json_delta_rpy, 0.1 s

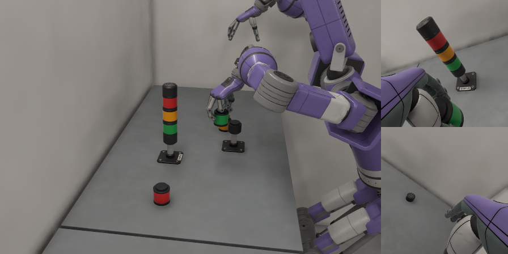R 439 -385 321, 0 0 -100, 100 0 0, 96, tips 15 -12 123, 21 106 124, 4 106 125, -13 107 122. L 497 102 163, 0 0 -100, -83 -56 0, 41, tips 15 -19 124, 24 -72 125, 6 -76 125, -10 -43 56. Base. Camera 426 1366 718, 12 -89 -43, -99 -14 1

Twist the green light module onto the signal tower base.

{"left": {"position": {"x": -5.1, "y": -7.2, "z": -0.5}, "rotation": {"roll": 0.1, "pitch": -0.1, "yaw": 0.5}, "grip": 0.27, "thumb": {"thumb_x": -0.1, "thumb_y": -1.2, "thumb_z": -0.9}}}
